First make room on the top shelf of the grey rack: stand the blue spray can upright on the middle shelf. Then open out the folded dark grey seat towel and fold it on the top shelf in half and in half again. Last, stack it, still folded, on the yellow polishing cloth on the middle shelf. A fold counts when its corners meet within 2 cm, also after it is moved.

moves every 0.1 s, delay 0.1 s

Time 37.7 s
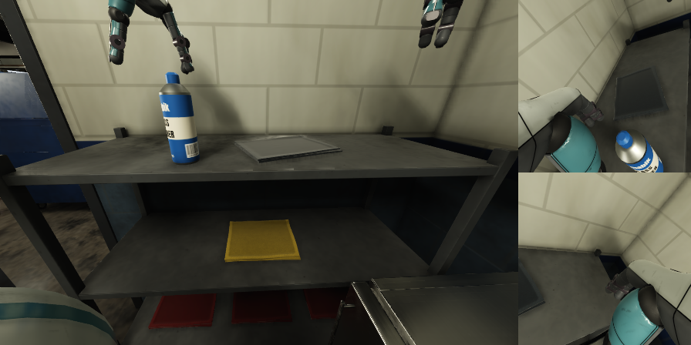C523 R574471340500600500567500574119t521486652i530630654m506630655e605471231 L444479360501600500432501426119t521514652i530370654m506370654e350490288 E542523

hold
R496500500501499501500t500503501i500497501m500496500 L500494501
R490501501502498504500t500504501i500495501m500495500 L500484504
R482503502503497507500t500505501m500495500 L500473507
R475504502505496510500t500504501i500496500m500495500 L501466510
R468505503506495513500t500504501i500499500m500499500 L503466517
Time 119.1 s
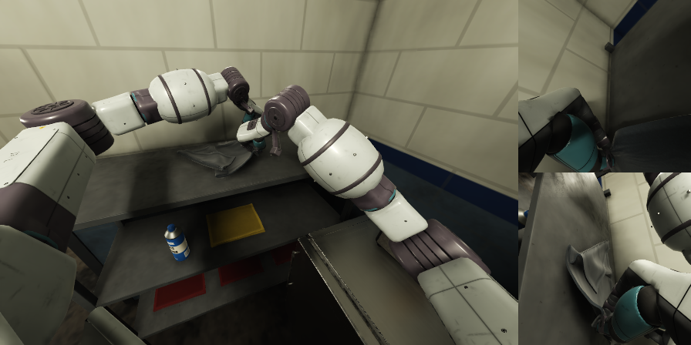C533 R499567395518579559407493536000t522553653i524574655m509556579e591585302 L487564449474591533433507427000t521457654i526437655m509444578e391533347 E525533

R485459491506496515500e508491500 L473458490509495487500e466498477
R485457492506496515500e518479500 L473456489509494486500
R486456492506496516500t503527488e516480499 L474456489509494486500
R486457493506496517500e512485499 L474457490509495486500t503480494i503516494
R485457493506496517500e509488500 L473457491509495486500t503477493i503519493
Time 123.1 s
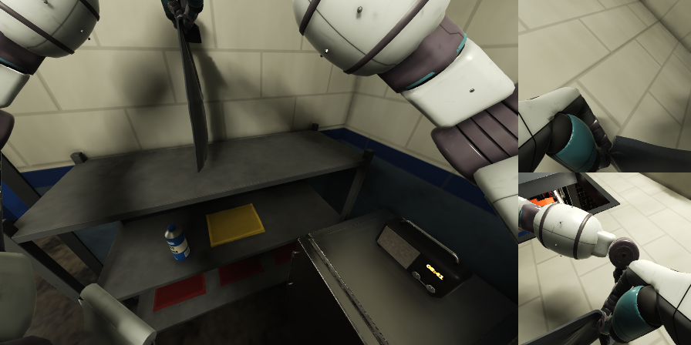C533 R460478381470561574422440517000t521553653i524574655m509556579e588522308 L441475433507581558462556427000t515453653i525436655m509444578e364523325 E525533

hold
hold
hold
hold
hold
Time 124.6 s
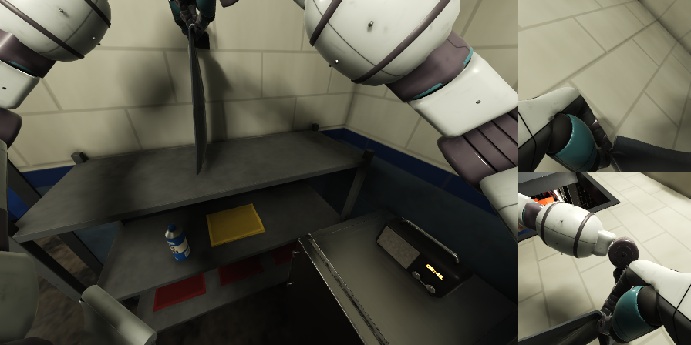C533 R467482383470561574422440517000t521553653i524574655m509556579e593527307 L448479435507581558462556426000t515453653i525436655m509444578e367523327 E525533

R535527513499500498500 L535528512500500501500
R530528510499499496500 L531529510499500501500
R526529509499498496500 L526529509498500501500e510501509
R520523507499499496500 L521523508499501501500e508500507
R515517506 L515517506499501501500e506500505
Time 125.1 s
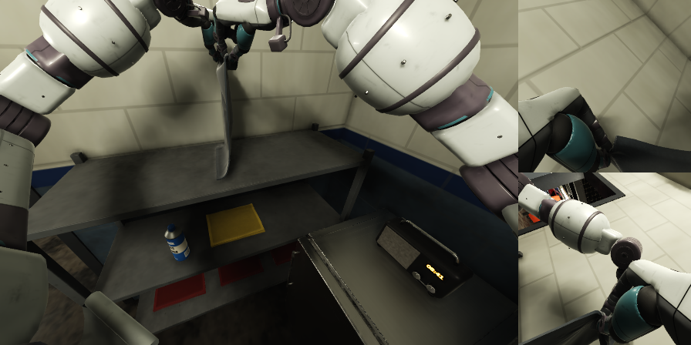C533 R484497389472563573419444517000t521553653i524574655m509556579e605538302 L465494441505582557461554425000t515453653i525436655m509444578e373524333 E525533

R507509503 L507510503
R502503501499499499500 L501503500
hold
hold
hold
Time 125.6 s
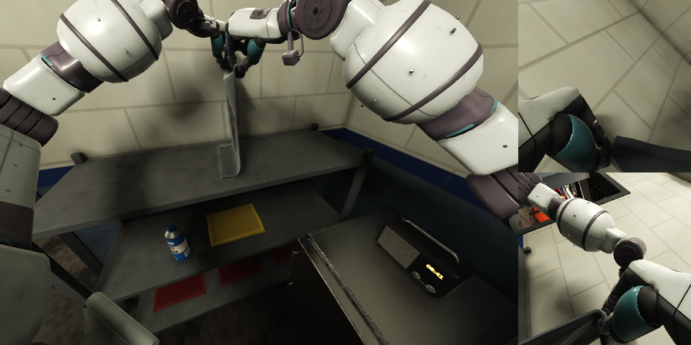C533 R488502391473564572418446517000t521553653i524574655m509556579e608540301 L469499443505583556460553425000t515453653i525436655m509444578e374525334 E525533

hold
R501500501 L502500501
R501500502 L501500502
L500500501
hold
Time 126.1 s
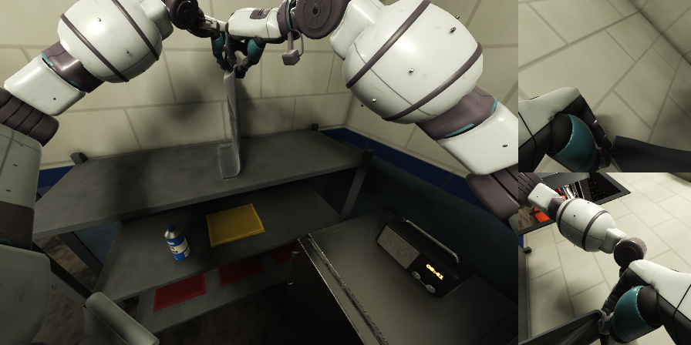C533 R489502391473564572418446517000t521553653i524574655m509556579e607540301 L470499443505583556460553425000t515453653i525436655m509444578e374525335 E525533

hold
hold
hold
hold
hold
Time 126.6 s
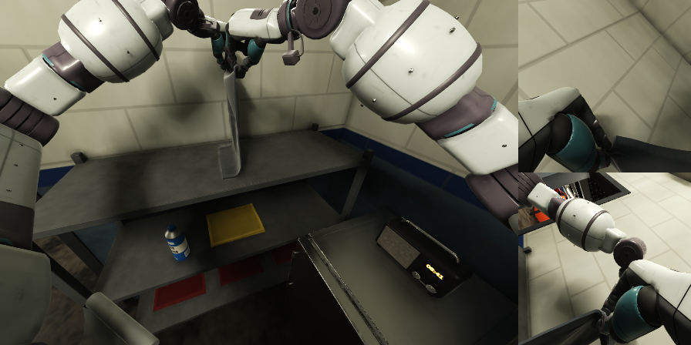C533 R489502392473564572418446517000t521553653i524574655m509556579e607540301 L470499443505583556460553425000t515453653i525436655m509444578e374525335 E525533

hold
hold
Re496508503
Re487522509
R499500500e479533512
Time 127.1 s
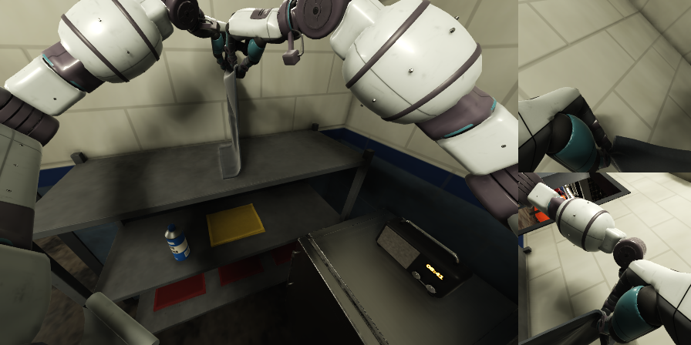C533 R489502392473564572418446517000t521553653i524574655m509556579e607541301 L470499443505583556460553425000t515453653i525436655m509444578e374525335 E525533

R499500501501500500500e474535513
Re472534512
Re469533511
R500499499e467531511
Re465528510
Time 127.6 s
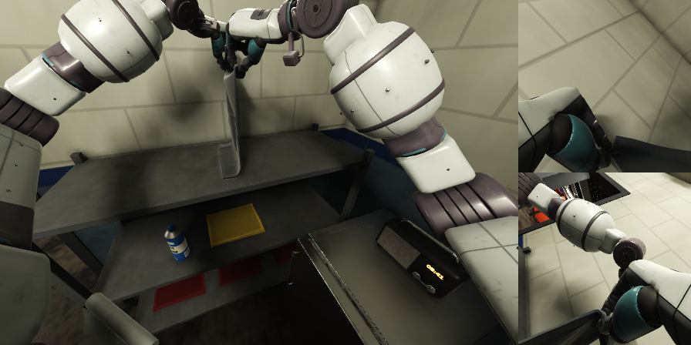C533 R489502392472564572418446516000t521553653i524574655m509556579e594559308 L470499443505583556460553425000t515453653i525436655m509444578e374525335 E525533

Re463528509
Re461524507
R499499500e461521506
Re473513504
hold
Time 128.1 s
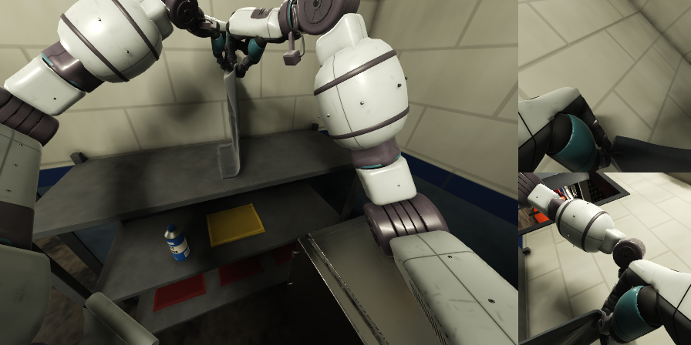C533 R489502391472564572418446516000t521553653i524574655m509556579e574573312 L470499443505583556460553425000t515453653i525436655m509444578e374524334 E525533

hold
R502500500500501500500
hold
hold
hold
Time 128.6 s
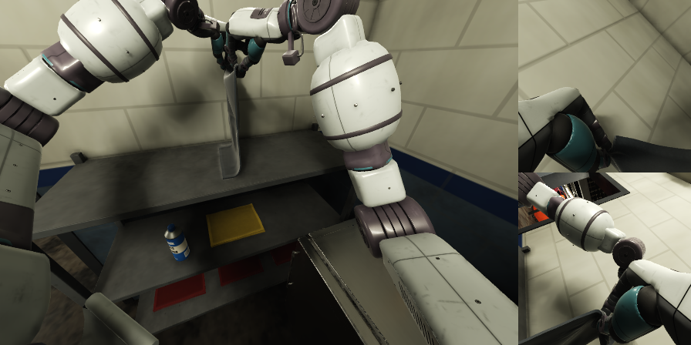C533 R489502391473564572418446517000t521553653i524574655m509556579e571574312 L469499443505583556460553425000t515453653i525436655m509444578e374525335 E525533

hold
hold
hold
hold
hold
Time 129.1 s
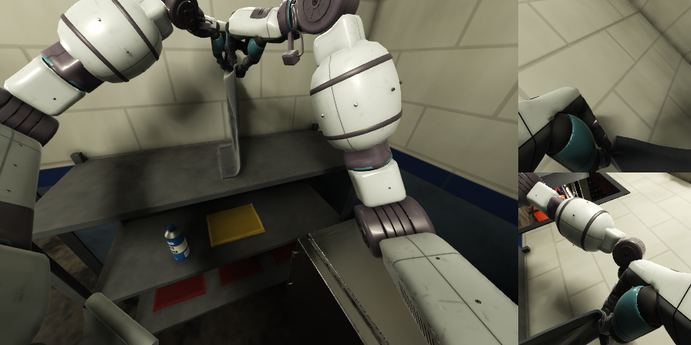C533 R489502391473564572418446517000t521553653i524574655m509556579e571574312 L469499443505583556460553425000t515453653i525436655m509444578e374525335 E525533

hold
hold
hold
hold
hold
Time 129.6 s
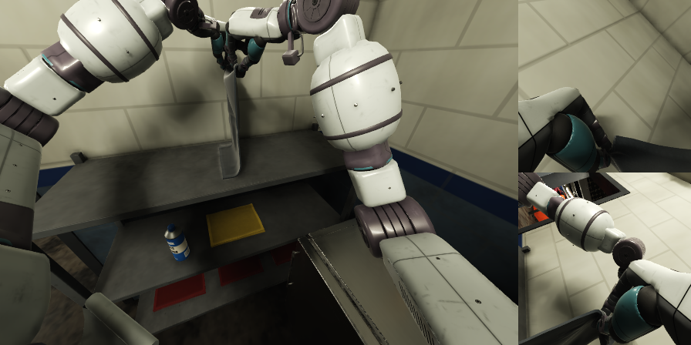C533 R489502391473564572418446517000t521553653i524574655m509556579e571574312 L469499443505583556460553425000t515453653i525436655m509444578e374525335 E525533

hold
hold
hold
hold
hold
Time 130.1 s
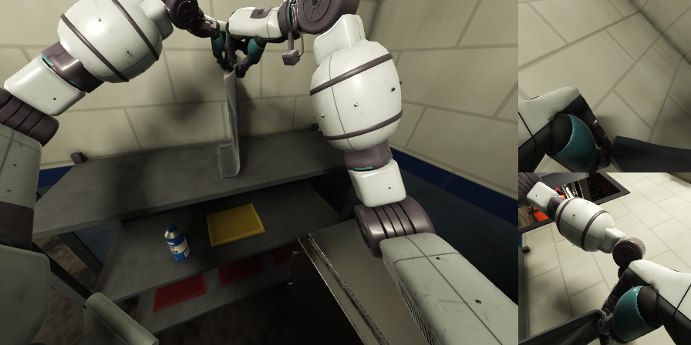C533 R489502391473564572418446517000t521553653i524574655m509556579e571574312 L469499443505583556460553425000t515453653i525436655m509444578e374525335 E525533

hold
hold
R505506502500499499500e513498497 L505506502499500501500
R511513504500499498500e528496493 L511513504
R520521507499499497500e541495489 L521522507499500502500
R527528509499499496500e549494485 L528529510498500502500
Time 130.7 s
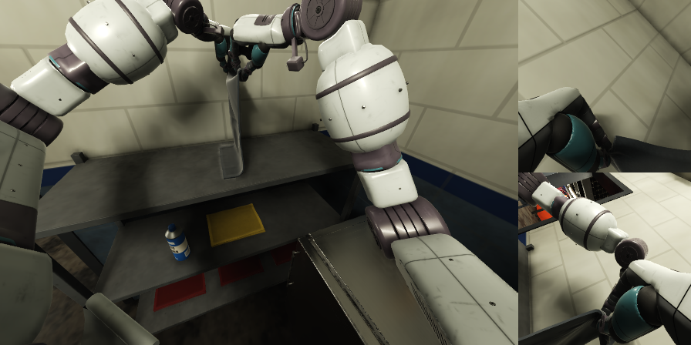C533 R492505393474564572416448517000t521553653i524574655m509556579e578574311 L473503444504583555460552425000t515453653i525436655m509444578e376525336 E525533

R531534511498498496500e556491480 L532535512498500502500
R533536512498498495500e558486477 L533537512498500502500
R534537512498498495500e549490477 L533538512497501502500
R531536511498497495500e531502482 L531535511498501502500
R519523507499498497500 L519522507499500501500
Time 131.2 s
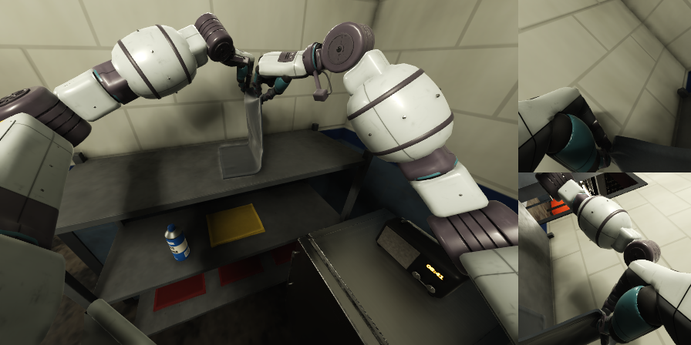C533 R508524398478568570412456516000t521553653i524574655m509556579e604569301 L489521450501586551457547423000t515453653i525436655m509444578e384527343 E525533

R506508503 L507509502
Lt508484495i503517493
L497498498t508485496i503516494
hold
L501501500
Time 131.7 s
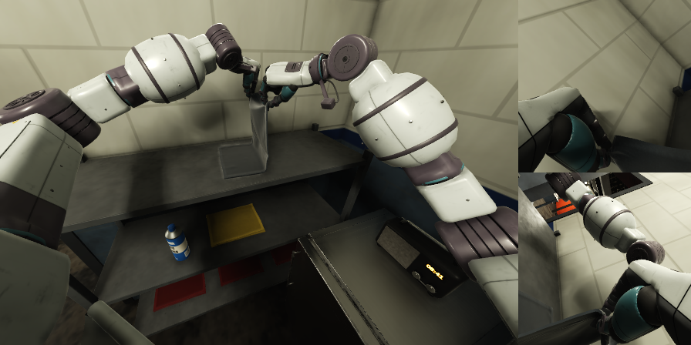C533 R511528399479569569411457515000t521553653i524574655m509556579e608571299 L492525451501586551457546422000t515453653i525435655m509444578e388528345 E525533

R502501502
hold
hold
hold
hold
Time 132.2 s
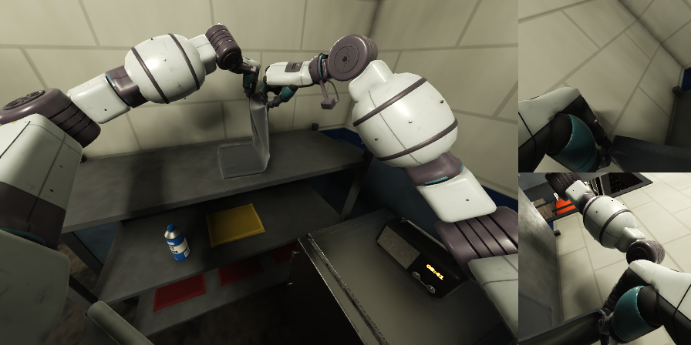C533 R511528399479569569411457515000t521553653i524574655m509556579e607571298 L492525451501586551457546422000t515453653i526435655m509444578e388528345 E525533

hold
hold
hold
hold
hold
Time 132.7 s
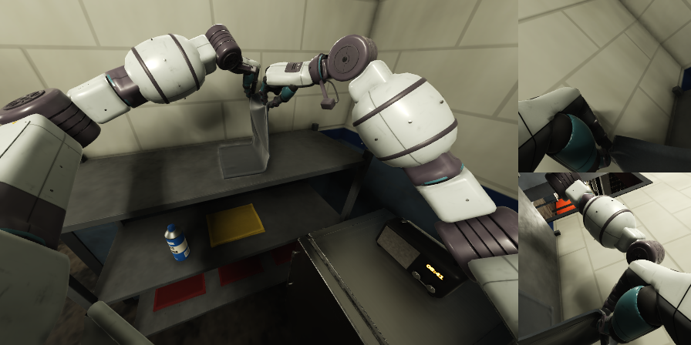C533 R511528400479569569411457515000t521553653i524574655m509556579e607571298 L492526451500586551457546422000t515453653i526435655m509444578e388528345 E525533

hold
hold
hold
hold
hold
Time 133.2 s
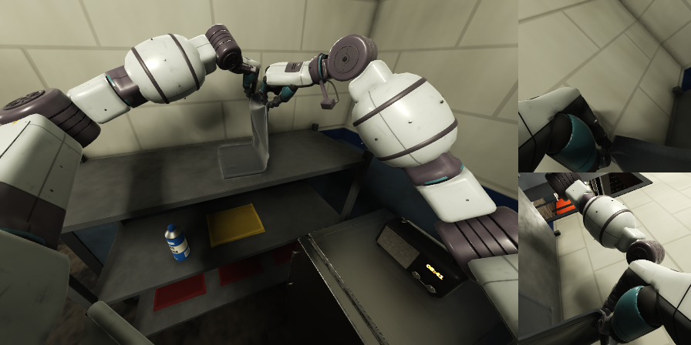C533 R511528400479569569411457515000t521553653i524574655m509556579e607571298 L492525451501586551457546422000t515453653i526435655m509444578e388528345 E525533

hold
hold
hold
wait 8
Re496505502
Re485515505
